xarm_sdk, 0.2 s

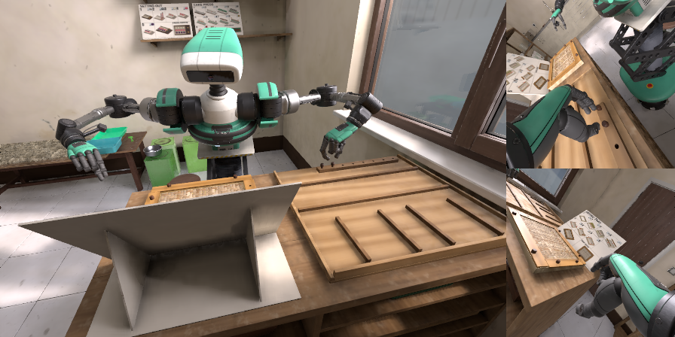R 424 -383 113, 35 33 -88, 64 60 48, 50, tips 15 2 124, 15 91 125, 6 44 74, -9 40 66, -21 40 59. L 340 421 75, 1 -1 -100, -10 99 -1, 24, tips 15 -27 124, 23 -66 126, 7 -66 125, -10 -40 66, -22 -39 60. Base. Camera 1098 70 476, -87 5 -49, 8 100 -4
right.set_servo_cartesian([424.5, -382.7, 112.8, 151.2, -0.1, 133.4])
right.set_gripper_position(446)
right.move_thumb(15.0, 2.0, 124.3)
right.move_index(15.3, 91.3, 125.4)
right.move_middle(6.4, 43.6, 74.4)
right.move_ring(-9.5, 40.4, 66.4)
right.move_little(-21.5, 39.6, 59.4)
left.set_servo_cartesian([339.6, 421.5, 75.2, -179.3, 0.2, -174.1])
left.set_gripper_position(211)
left.move_thumb(14.7, -27.5, 124.1)
left.move_index(23.3, -66.5, 125.9)
left.move_middle(6.8, -66.2, 124.9)
left.move_ring(-9.7, -40.0, 66.1)
left.move_little(-21.7, -39.3, 59.8)
base.move(0.0, 0.0, 0.0)

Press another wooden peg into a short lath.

right.set_servo_cartesian([424.8, -382.7, 112.9, 151.2, -0.1, 133.4])
right.set_gripper_position(444)
right.move_thumb(14.9, 1.8, 124.3)
right.move_index(15.3, 91.4, 125.4)
right.move_middle(6.4, 43.6, 74.5)
right.move_little(-21.4, 39.6, 59.5)
left.set_servo_cartesian([333.6, 434.8, 64.4, -179.7, -0.1, -174.2])
left.set_gripper_position(214)
left.move_thumb(14.8, -27.8, 124.2)
left.move_index(23.3, -66.3, 125.9)
left.move_middle(6.8, -66.8, 125.0)
left.move_ring(-9.8, -40.2, 65.3)
left.move_little(-21.5, -39.3, 59.9)
base.move(0.0, -0.1, 0.0)
